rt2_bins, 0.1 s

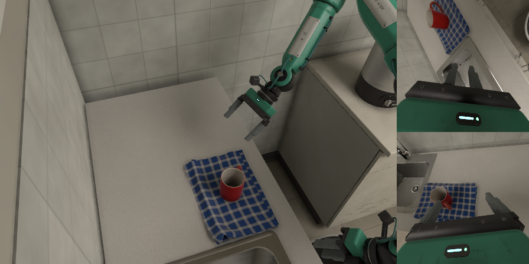R 485 -462 195, 75 17 -64, 22 -98 0, 110. L 434 -20 176, 41 -52 -75, -45 60 -66, 28. Camera 835 175 973, -21 -63 -75, -95 31 1

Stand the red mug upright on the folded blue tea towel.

0 129 117 134 128 128 128 0 128 128 128 128 128 128 190
